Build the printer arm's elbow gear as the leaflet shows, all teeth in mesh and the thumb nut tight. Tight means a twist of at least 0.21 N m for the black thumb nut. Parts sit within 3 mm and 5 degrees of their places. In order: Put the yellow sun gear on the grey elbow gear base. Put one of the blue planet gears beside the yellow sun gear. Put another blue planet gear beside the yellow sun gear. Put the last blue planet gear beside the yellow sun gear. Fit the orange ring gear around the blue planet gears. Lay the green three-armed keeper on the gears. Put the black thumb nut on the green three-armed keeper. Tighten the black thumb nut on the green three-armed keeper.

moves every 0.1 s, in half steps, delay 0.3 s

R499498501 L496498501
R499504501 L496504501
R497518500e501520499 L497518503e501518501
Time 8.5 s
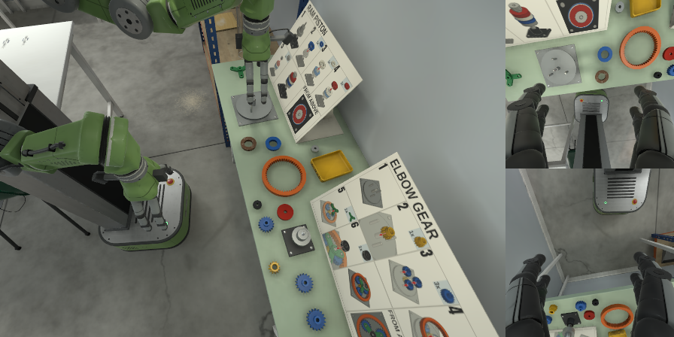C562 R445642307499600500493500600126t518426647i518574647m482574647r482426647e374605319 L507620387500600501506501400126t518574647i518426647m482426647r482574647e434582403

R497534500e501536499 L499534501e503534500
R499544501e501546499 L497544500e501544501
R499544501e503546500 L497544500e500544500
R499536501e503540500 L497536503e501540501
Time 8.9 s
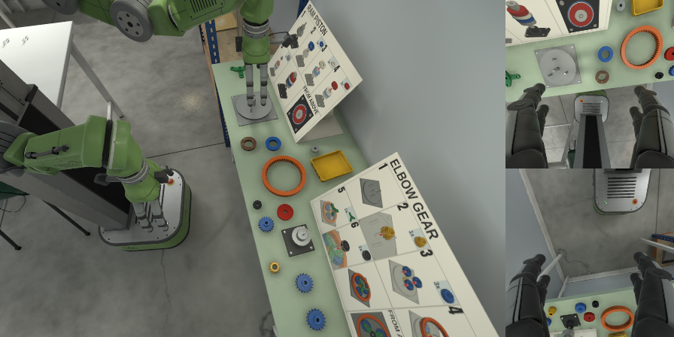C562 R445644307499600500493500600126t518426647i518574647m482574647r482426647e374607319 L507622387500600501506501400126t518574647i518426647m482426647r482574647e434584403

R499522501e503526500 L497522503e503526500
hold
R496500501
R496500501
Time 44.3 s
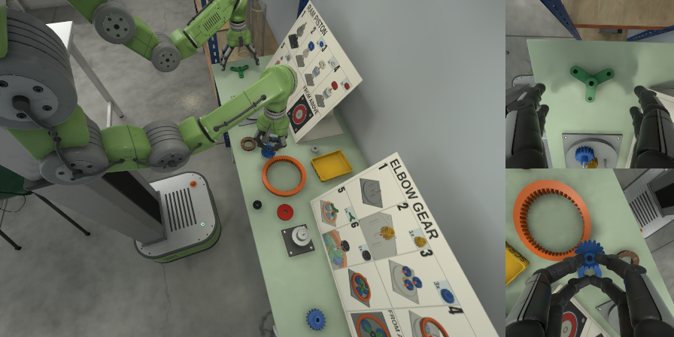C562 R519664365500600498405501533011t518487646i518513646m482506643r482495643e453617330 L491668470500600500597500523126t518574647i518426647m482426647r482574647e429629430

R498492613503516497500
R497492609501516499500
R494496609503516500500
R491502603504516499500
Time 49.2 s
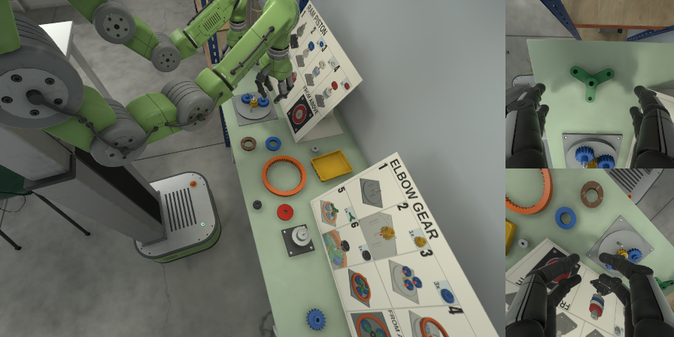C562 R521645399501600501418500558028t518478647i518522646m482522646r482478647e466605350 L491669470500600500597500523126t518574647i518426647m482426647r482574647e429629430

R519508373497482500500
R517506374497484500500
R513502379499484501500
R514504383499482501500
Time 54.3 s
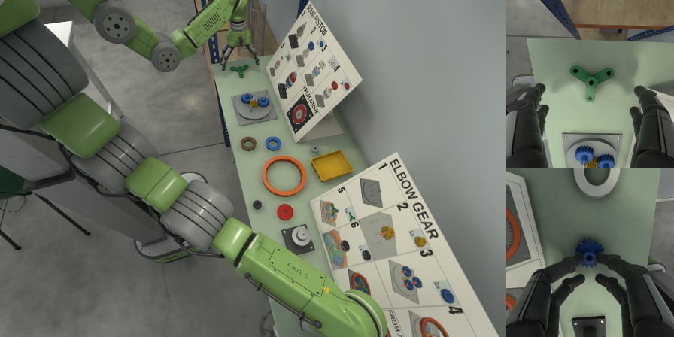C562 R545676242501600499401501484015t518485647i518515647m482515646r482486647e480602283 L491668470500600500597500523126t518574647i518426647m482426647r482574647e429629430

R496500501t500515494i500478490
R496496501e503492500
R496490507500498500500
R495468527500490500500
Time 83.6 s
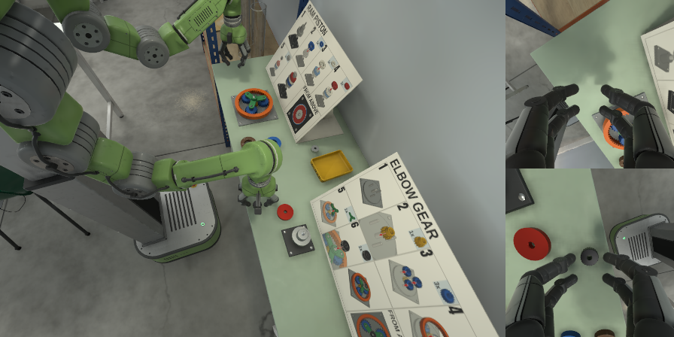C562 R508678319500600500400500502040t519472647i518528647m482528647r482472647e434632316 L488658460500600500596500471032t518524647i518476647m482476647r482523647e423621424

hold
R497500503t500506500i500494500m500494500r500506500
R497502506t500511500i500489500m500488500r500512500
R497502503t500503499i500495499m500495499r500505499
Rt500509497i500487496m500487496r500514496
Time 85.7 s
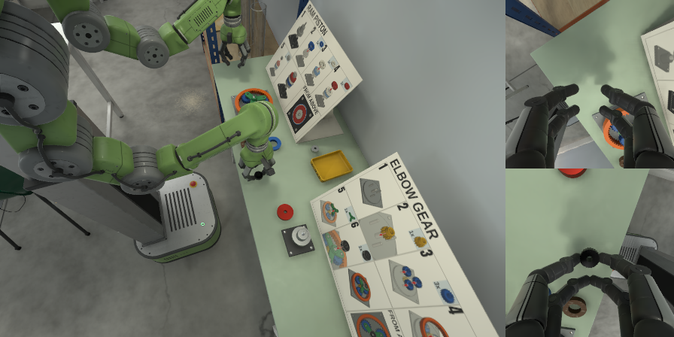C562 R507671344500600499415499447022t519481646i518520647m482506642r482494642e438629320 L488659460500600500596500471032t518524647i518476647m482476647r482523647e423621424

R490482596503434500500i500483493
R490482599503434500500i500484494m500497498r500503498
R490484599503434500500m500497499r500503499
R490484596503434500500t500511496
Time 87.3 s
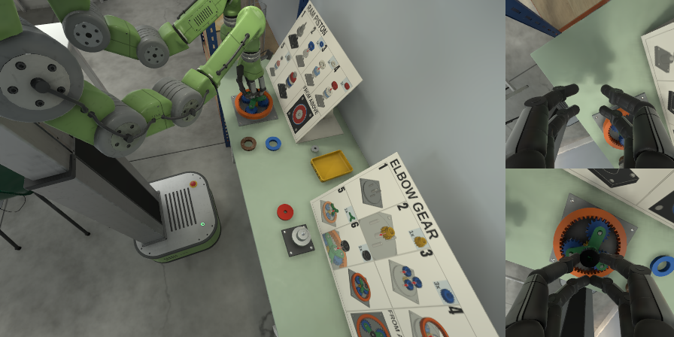C562 R504661417500600500563500422023t519481646i518520646m482506643r482493643e457611356 L488659460500600500596500471032t518524647i518476647m482476647r482523647e423621424

hold
R499504493
R496510490
R494510491t500511496i500484495m500497499r500504499
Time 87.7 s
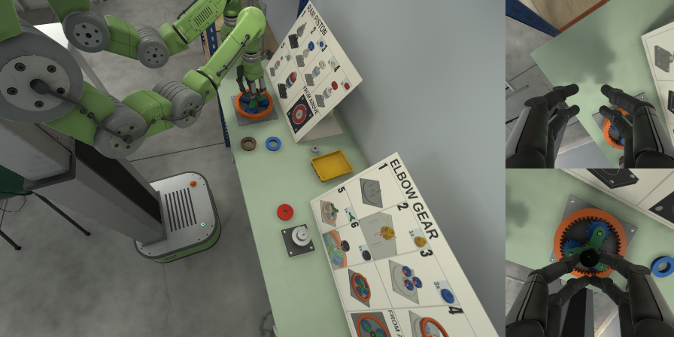C562 R504661417500600501563501422023t519481647i518519646m482506642r482494642e457611356 L488659460500600500596500471032t518524647i518476647m482476647r482523647e423621424

R496508493499500499500r500503499
hold
Ri500485495m500498499
Rt500510496i500486495r500502499
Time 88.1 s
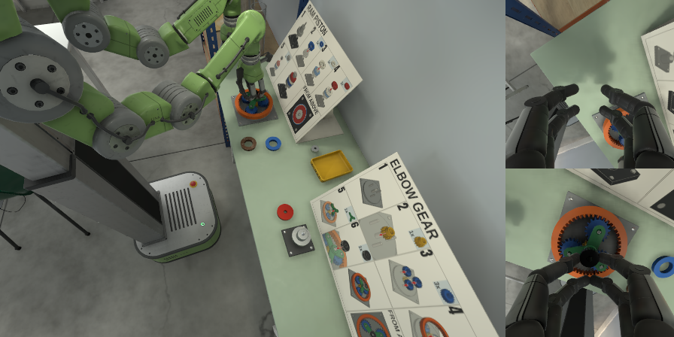C562 R503663416500600501563501422023t519481647i518519647m482506643r482493643e457612355 L488659460500600500596500471032t518524647i518476647m482476647r482523647e423621424

hold
R499500499500504500500t500511496i500484494m500496498r500504498
R497500500500522500500t500514494i500480492m500492496r500508496
R496500501501544501500t500515494
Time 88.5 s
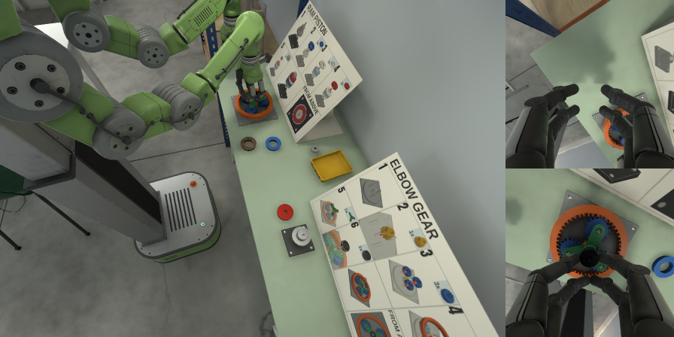C562 R503664416501600500563500422023t519481647i518519647m482507643r482493643e457612355 L488659460500600500596500471032t518524647i518476647m482476647r482523647e423621424

R494500508501574501500
R494498514500598500500
R498498516500610500500
R503500517500612500500
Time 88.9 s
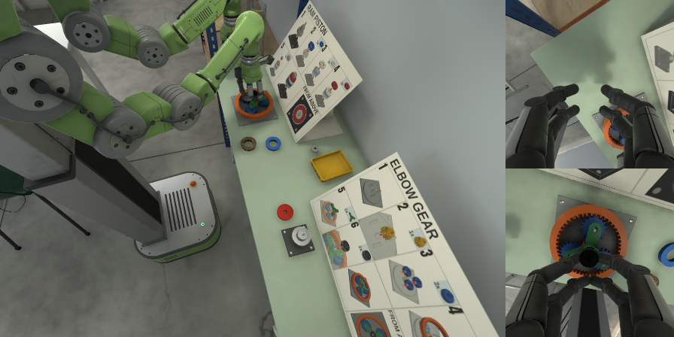C562 R503664417500600501542501409022t519481646i518519646m482506642r482494642e457613355 L488659460500600500596500471032t518524647i518476647m482476647r482523647e423621424

R507500516500610500500
R510498513501612499500i501479492
R513498510501612499500
R517498506500610500500
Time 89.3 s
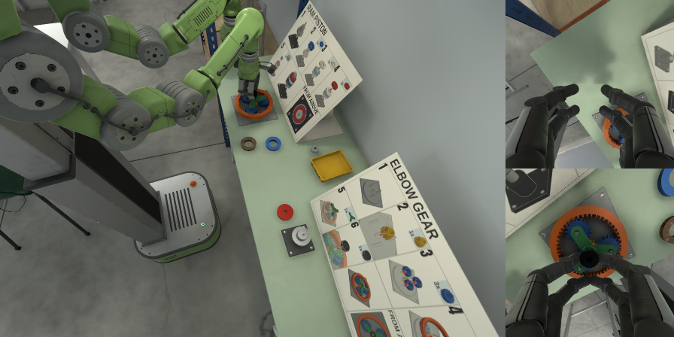C562 R502664420500600500462500407022t519481646i518519646m482506642r482494642e458613358 L488659460500600500596500471032t518524647i518476647m482476647r482523647e423621424

R520498503500612500500
R521498499500612500500
R521498496500612500500
R520500492500612497500
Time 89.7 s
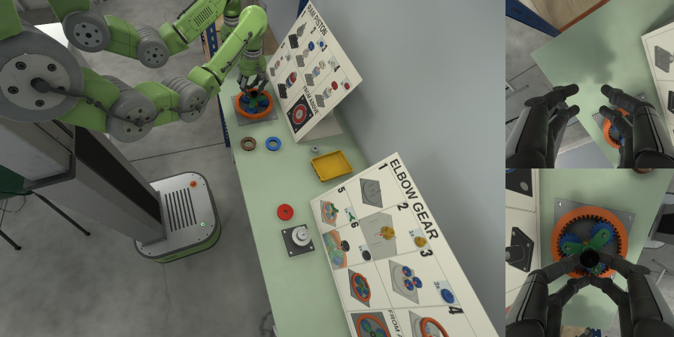C562 R504664423500600500410500457022t519481646i518519647m482506642r482494642e460612361 L488659460500600500596500471032t518524647i518476647m482476647r482523647e423621424

R519498488500610497500
R517498486500610500500
R514498483500612500500
R512498480501612499500
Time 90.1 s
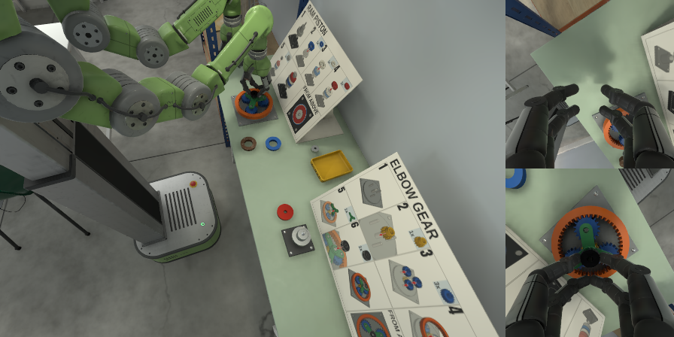C562 R508664423500600499413500549022t519482646i518520647m482506642r482494642e462612362 L488659460500600500596500471032t518524647i518476647m482476647r482523647e423621424

R507498479501610499500
R503498477500610500500
R500498477500612500500
R496498479499612499500
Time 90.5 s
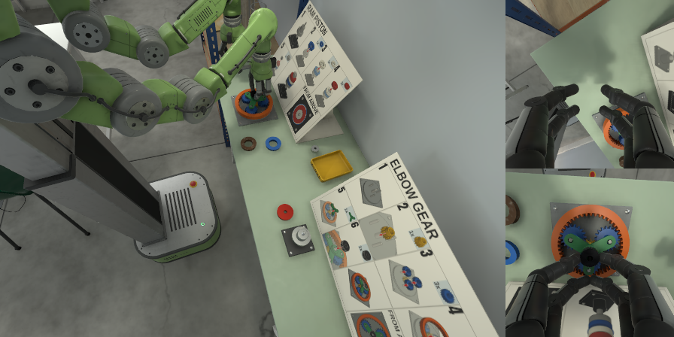C562 R511664421499600500479500598022t519482646i518520647m482506642r482494642e464613361 L488659460500600500596500471032t518524647i518476647m482476647r482523647e423621424

R490498481499612499500
R487498484500608500500
R489498489500586500500
R492498491500562500500
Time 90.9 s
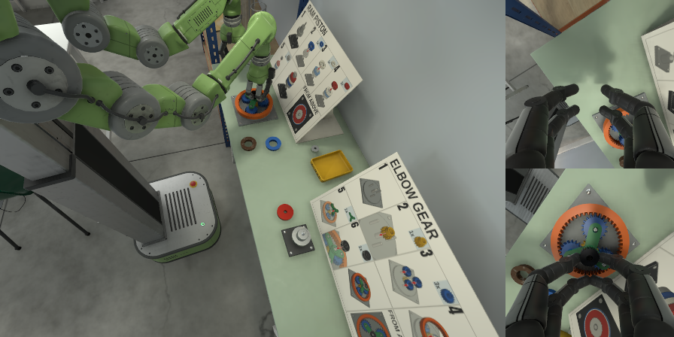C562 R510664417499600500560500580022t519481646i518519647m482506642r482494642e463616358 L488659460500600500596500471032t518524647i518476647m482476647r482523647e423621424

R493498493500552500500
R494498494500548500500
R497498494500530500500
hold
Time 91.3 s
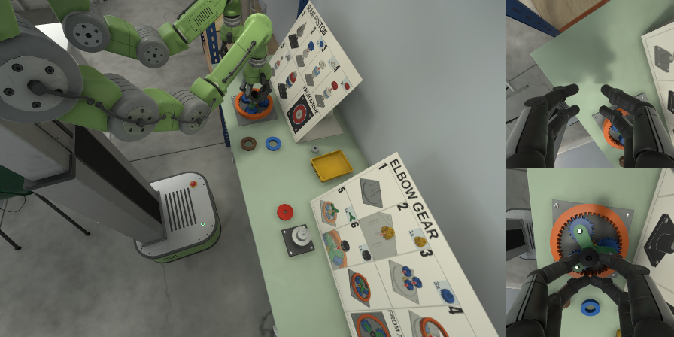C562 R509664415499600501595500533022t519481646i518519647m482506642r482494642e461618356 L488659460500600500596500471032t518524647i518476647m482476647r482523647e423621424

Ri501480492
Ri501481492
Rt499512496i501485494m500494497r500506497
R501498499501492499500t500504499i500495498m500498499r500502499
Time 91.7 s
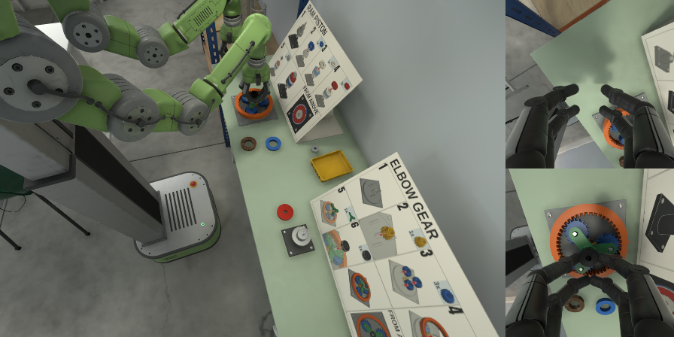C562 R508664415499600501599501515022t519480646i518518647m482506642r482494642e460619356 L488659460500600500596500471032t518524647i518476647m482476647r482523647e423621424

R501500501501484499500t500499500i500501500m500501500r500499500
R504498501500466500500t500499500m500501500r500499500
R507498502500446500500t500499500i500502500m500502500r500498500
R508498506500420500500t500498500i500502500m500502500r500498500
R508498509500398500500t500495499i500506500m500508501r500492501
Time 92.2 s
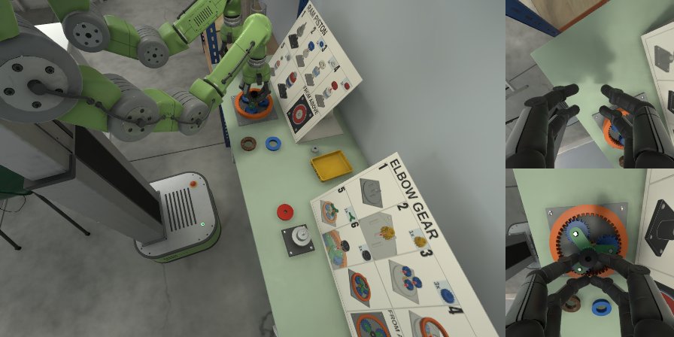C562 R508664415499600501598500520024t519479647i518519647m482507643r482493643e460619356 L488659460500600500596500471032t518524647i518476647m482476647r482523647e423621424

R507498510501388499500i500506500m500513503r500487503
R504498510501388499500t500498500i500504500m500514503r500487503
R505496511500386500500t500501501r500490503
R503498514500386500500t500502500m500506501r500494501
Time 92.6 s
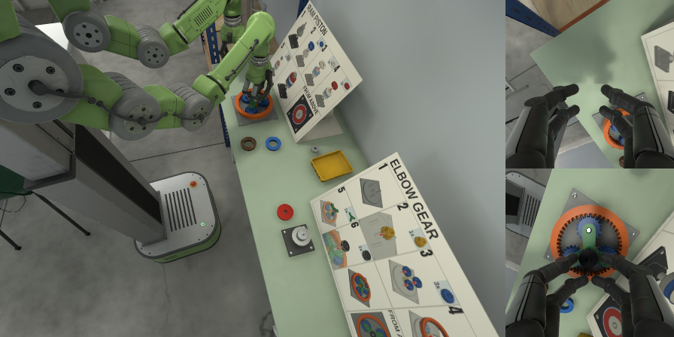C562 R510664417499600500570501571030t519476647i518522647m482510643r482490643e462616358 L488659460500600500596500471032t518524647i518476647m482476647r482523647e423621424

R498498516501386499500m500503501
R494500514501386499500m500502501r500498500
R490500513500386500500
R489498511500388500500
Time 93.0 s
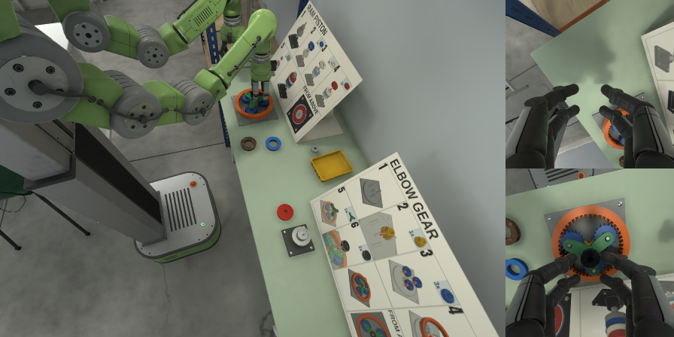C562 R510664420499600499481500598035t519474647i518526647m482524646r482476646e463613360 L488659460500600500596500471032t518524647i518476647m482476647r482523647e423621424

R483498508500388500500
R482498504500386500500
R483498500500386500500
R482498495500386500500e490510496
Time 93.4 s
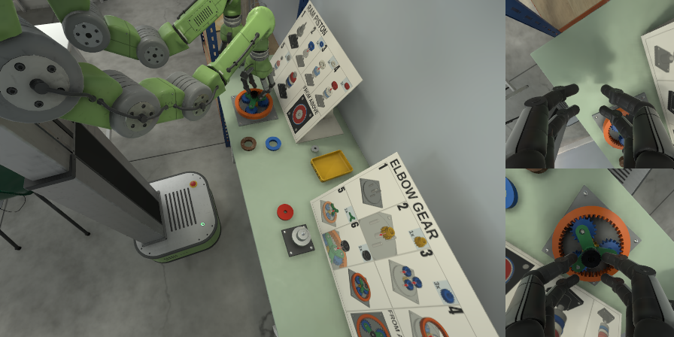C562 R508664423500600499413500549035t519475646i518526647m482525647r482475646e463611362 L488659460500600500596500471032t518524647i518476647m482476647r482523647e423621424

R482498493500386500500
R483500488500388500500
R485500487501386501500
R486500483500386500500
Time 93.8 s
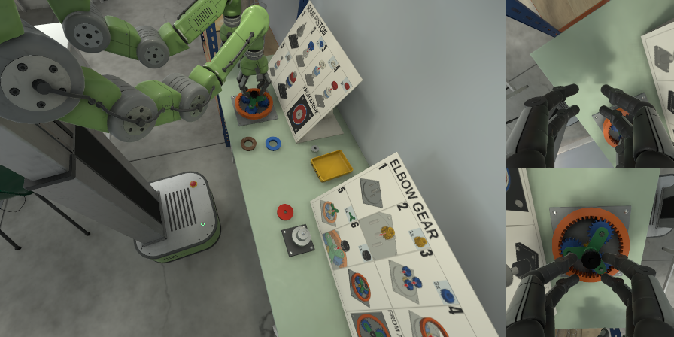C562 R505664422501600499406500465035t519475646i518526647m482525647r482475646e461612362 L488659460500600500596500471032t518524647i518476647m482476647r482523647e423621424

R492498480500388500500
R495498480500386500500
R499498482500386500500
R503498483500386500500
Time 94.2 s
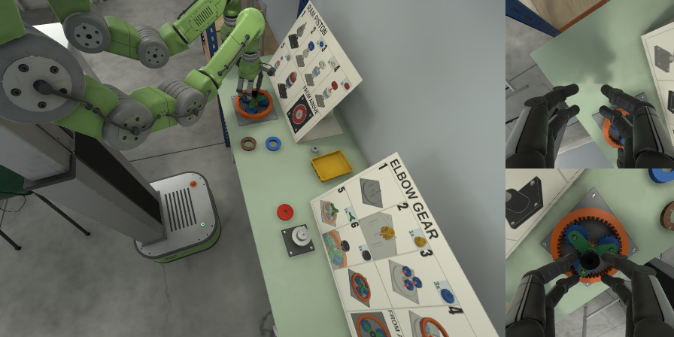C562 R503664420501600500456500410035t519475646i518526647m482525647r482475646e458613359 L488659460500600500596500471032t518524647i518476647m482476647r482523647e423621424

R509496483500386500500
R509498483500390500500
R509498486500406500500
R507498490500424500500
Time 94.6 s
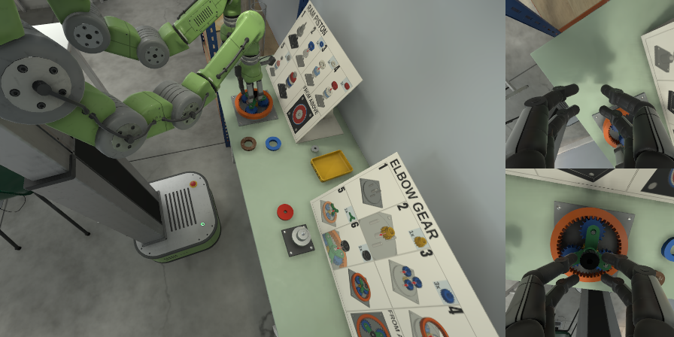C562 R504664417500600501550500413035t519475646i518526647m482525647r482475646e457613356 L488659460500600500596500471032t518524647i518476647m482476647r482523647e423621424

R509498494500438500500
R509500494500450500500
R504498496500470500500
hold
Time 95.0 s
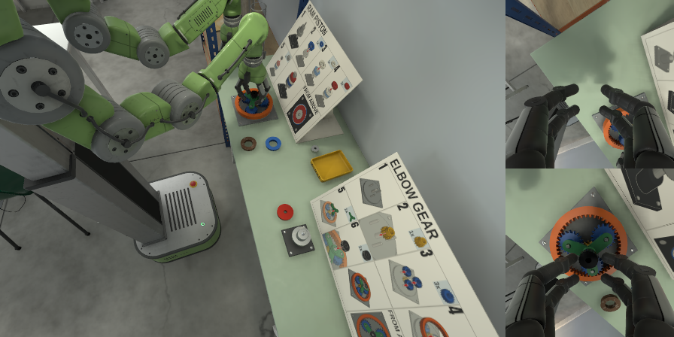C562 R506664415500600501593500463035t519475646i518526647m482525647r482475646e458611354 L488659460500600500596500471032t518524647i518476647m482476647r482523647e423621424

hold
hold
R496500499500506500500t500505500i500494500m500494500r500505500
R494500500500516500500t500510500i500489500m500490500r500510500
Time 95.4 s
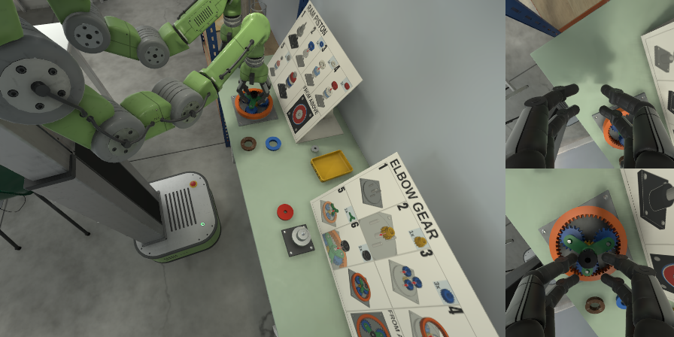C562 R507664415500600501598500481035t519475646i518526647m482525647r482475646e458609355 L488659460500600500596500471032t518524647i518476647m482476647r482523647e423621424

R493500501500534500500t500503499i500494498m500495498r500505499
R490498501501552499500t500506498i500489496m500490496r500510497
R487498504500578500500t500511495i500483493m500485494r500514494
R486500508500602500500t500513495i500483493m500485494r500514494
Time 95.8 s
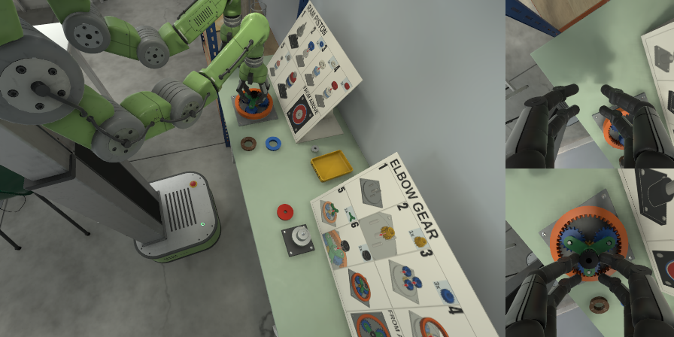C562 R506664416500600500596501472025t519479647i518520647m482519647r482481646e458610355 L488659460500600500596500471032t518524647i518476647m482476647r482523647e423621424

R489498511500612500500t500514495i500481493m500488496r500512496
R490498510500614500500i500480493r500506498
R493498513500614500500
R496498513501614499500i500481493
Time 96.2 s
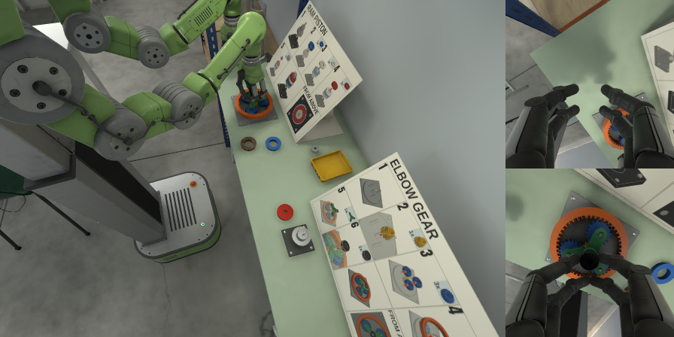C562 R504664417500600500560500420023t519481645i518519646m482506641r482493641e457612355 L488659460500600500596500471032t518524647i518476647m482476647r482523647e423621424

R498498513501614499500
R503498514500614500500
R505498514500614500500
R508498511500612500500
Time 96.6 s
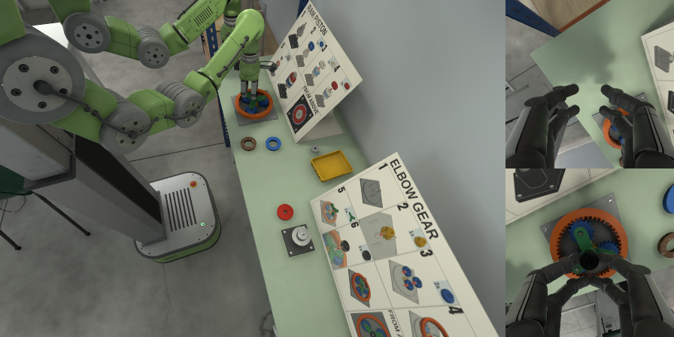C562 R503664419501600500477500403022t519481646i518519646m482506642r482493642e458613358 L488659460500600500596500471032t518524647i518476647m482476647r482523647e423621424

R510496510503614500500
R511496506501614499500
R514496503500614500500
R517496500500614500500
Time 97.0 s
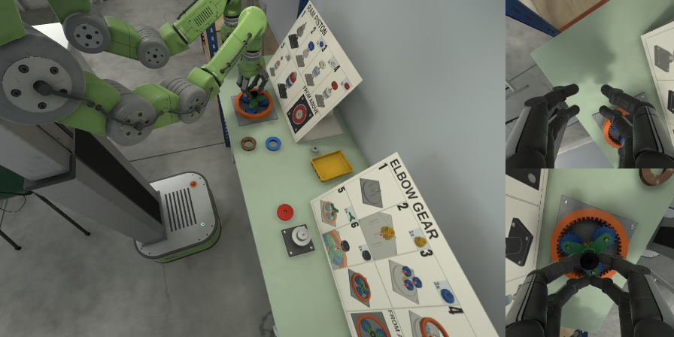C562 R504664422500600499411500454022t519481646i518519646m482506642r482493642e460613361 L488659460500600500596500471032t518524647i518476647m482476647r482523647e423621424

R516496496501614499500
R516496493501612499500
R514496489501614499500
R512496486501614499500
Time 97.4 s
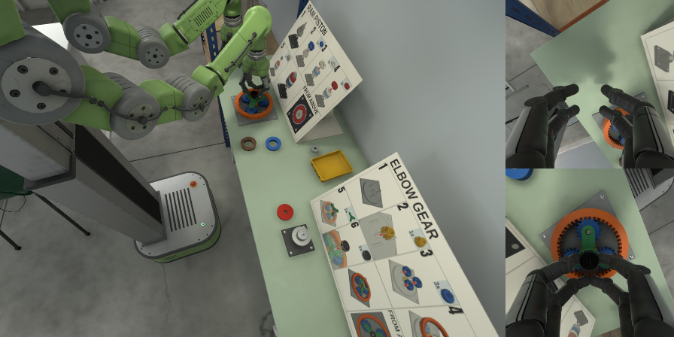C562 R507664423500600499408500538022t519480646i518519646m482506642r482493642e462612362 L488658460500600500596500471032t518524647i518476647m482476647r482523647e423621424

R507496485500614500500
R504496485500614500500
R500498483500614500500
R496498482501614499500
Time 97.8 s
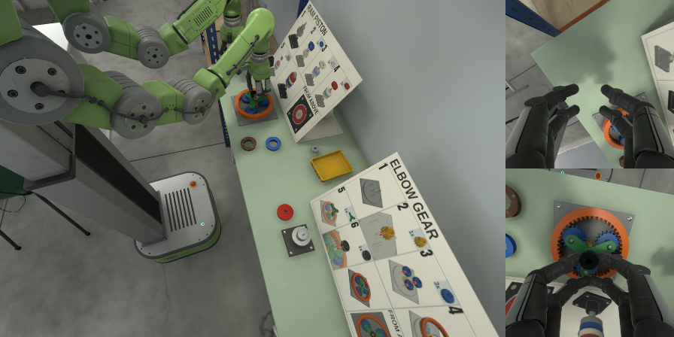C562 R509664421499600499469500595022t519480646i518518646m482506642r482493642e463614361 L488659460500600500596500471032t518524647i518476647m482476647r482523647e423621424

R493498482501614499500
R490498481500612500500
R490498487500594500500
R489498491500576500500
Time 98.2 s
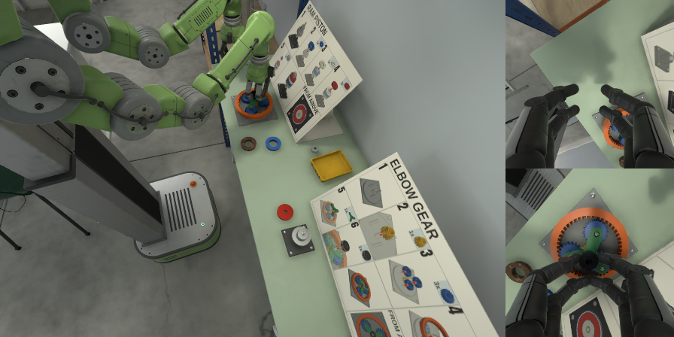C562 R510664419499600500543500590022t519480646i518518646m482506642r482493642e462616359 L488659460500600500596500471032t518524647i518476647m482476647r482523647e423621424

R490498493500562500500
R490498493500550500500
R494498494500530500500
R496498496
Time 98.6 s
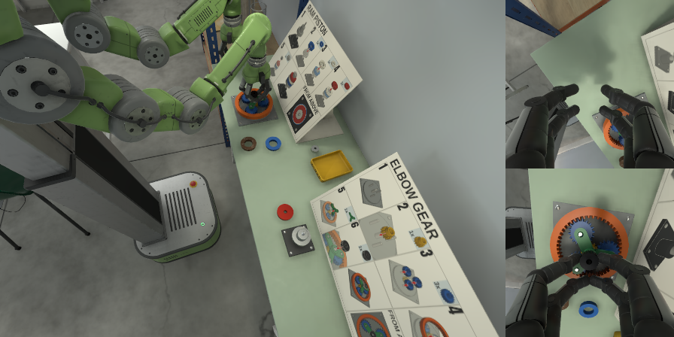C562 R508664417500600501594500534022t519480646i518518646m482506642r482493642e460619357 L488659460500600500596500471032t518524647i518476647m482476647r482523647e423621424

hold
hold
R499498496500492500500t500510496i500485494m500496498r500504498
R501498496500482500500t500503499i500495499m500499500r500501500
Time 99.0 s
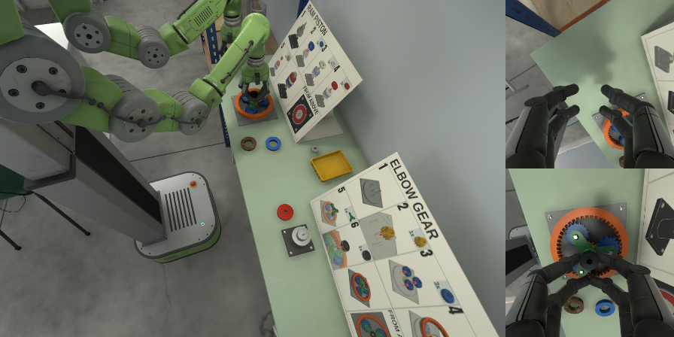C562 R507664416500600501599500516022t519481646i518519646m482506642r482493642e460619356 L488659460500600500596500471032t518524647i518476647m482476647r482523647e423621424

R504500499500466500500t500499500i500501500m500501500r500499500
R508500500500446500500t500499500i500501500m500501500r500499500
R510500502500420500500t500499500i500502500m500502500r500498500
R513498504500398500500t500498500i500502500m500502500r500498500
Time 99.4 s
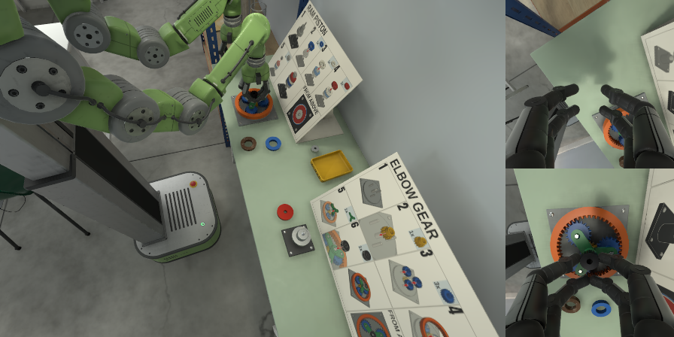C562 R508664416500600500597500525024t519480646i518520647m482506642r482493642e460619356 L488659460500600500596500471032t518524647i518476647m482476647r482523647e423621424

R510498507500388500500t500495500i500505500m500508501r500492501
R507496513500386500500t500494500i500504500m500513503r500488503
R503496514500386500500t500497500m500513503r500487503
R498498516500386500500t499500500i500501500m500510503r500490503
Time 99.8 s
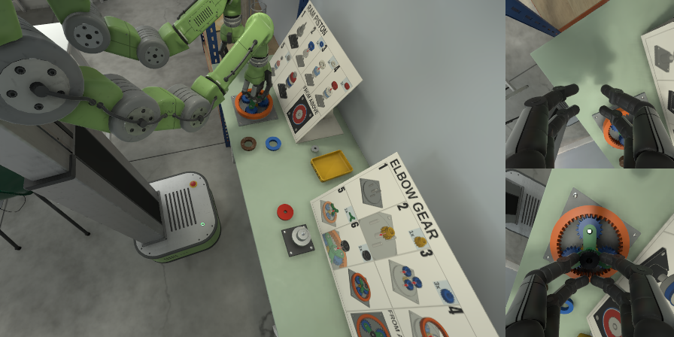C562 R510664417500600500562500579029t519478646i518522647m482508642r482491642e461617358 L488659460500600500596500471032t518524647i518476647m482476647r482523647e423621424

R496498515500386500500m500506502
R494498514500386500500t500501500m500504501r500497501
R490498513501388501500r500498501
R486498511500386500500
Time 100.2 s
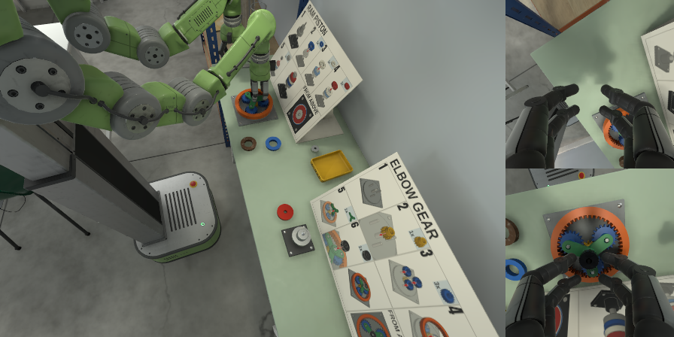C562 R510664421499600499479501598036t518474646i518526647m482522646r482477646e463614360 L488659460500600500596500471032t518524647i518476647m482476647r482523647e423621424

R484498507501386499500
R482498501500388500500
R480498497500388500500
R482498495500386500500
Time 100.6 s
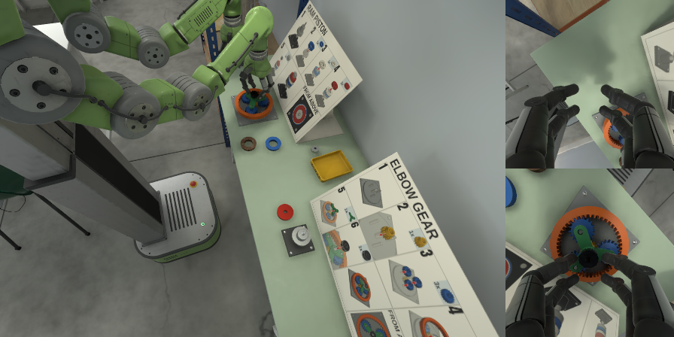C562 R507664423500600499412501547035t519474646i518526647m482525646r482475647e463612362 L488659460500600500596500471032t518524647i518476647m482476647r482523647e423621424

R483500491500386500500
R483498488500386500500
R486498486500386500500
R490500484500386500500
